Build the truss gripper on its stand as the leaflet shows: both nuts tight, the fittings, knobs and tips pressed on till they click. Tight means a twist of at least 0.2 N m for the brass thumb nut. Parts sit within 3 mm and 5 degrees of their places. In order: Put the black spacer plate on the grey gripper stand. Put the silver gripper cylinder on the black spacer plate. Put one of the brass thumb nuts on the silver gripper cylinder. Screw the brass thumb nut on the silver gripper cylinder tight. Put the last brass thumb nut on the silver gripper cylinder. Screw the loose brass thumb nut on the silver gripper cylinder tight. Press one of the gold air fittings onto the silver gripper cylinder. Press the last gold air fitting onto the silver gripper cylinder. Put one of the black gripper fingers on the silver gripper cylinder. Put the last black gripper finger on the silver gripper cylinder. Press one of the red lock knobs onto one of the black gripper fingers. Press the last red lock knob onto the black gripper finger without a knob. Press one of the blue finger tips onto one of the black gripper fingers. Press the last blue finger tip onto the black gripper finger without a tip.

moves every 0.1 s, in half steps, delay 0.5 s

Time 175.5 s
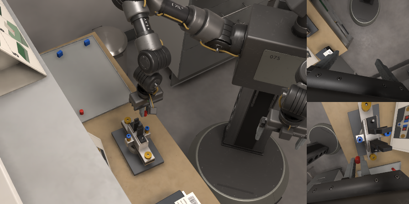C555 R511840473499600501412500453015e494741524 L607792423500600500597500475110e669714454

R441518465
R456532486
R475532499
R493520504499498502500
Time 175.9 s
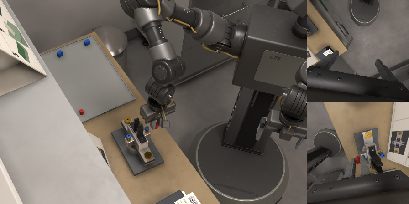C555 R516832456500600501412500453015e501735510 L608792423500600500597500475110e669714454

hold
R502500501
R500500500
hold
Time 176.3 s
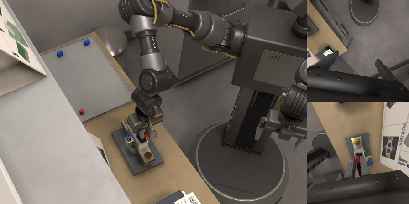C555 R507837451500600500412500453015e499738507 L607792423500600500597500475110e669714454

hold
R498500501
R495502503
hold
hold
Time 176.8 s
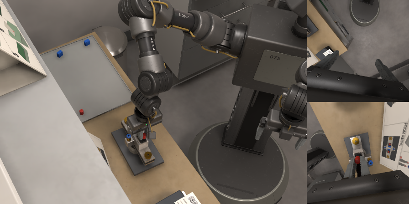C555 R506838452500600500412500452015e499739507 L607792423500600500597500475110e669714454

hold
hold
hold
R499500502498500499500
